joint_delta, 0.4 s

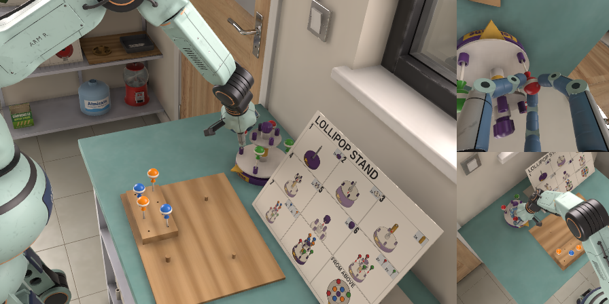R joints 7 46 93 -123 -32 53, 621 30 114, 33 40 -85, 22 85 48, 21, tips 0 -19 145, 14 8 145, -17 9 146. Torso joints 320. Base. Camera 114 -968 911, 34 71 -61, 92 -38 6

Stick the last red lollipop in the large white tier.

R500501500499500500508t500496500i504501500m497502500 B500500500
